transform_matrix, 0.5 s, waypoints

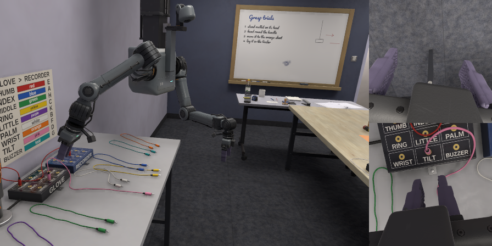R 18 -767 958, -39 -13 -91, -31 95 0, 23. L 488 49 746, 0 0 -100, 0 -100 0, 94. Base. Camera 880 -1548 1436, -38 88 -29, 91 41 5
right matrix: -0.867 -0.308 -0.392 0.018 -0.280 0.952 -0.126 -0.767 0.412 0.001 -0.911 0.958; gripper: 0.023
left matrix: 1.000 0.000 -0.001 0.488 0.000 -1.000 0.000 0.049 -0.001 0.000 -1.000 0.746; gripper: 0.094
base: 0.000 0.000 0.000

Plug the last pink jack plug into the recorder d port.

right matrix: -0.954 -0.299 -0.033 0.118 -0.299 0.954 -0.010 -0.728 0.035 0.001 -0.999 0.979; gripper: 0.028
left matrix: 1.000 0.000 0.000 0.489 0.000 -1.000 0.000 0.049 0.000 0.000 -1.000 0.746
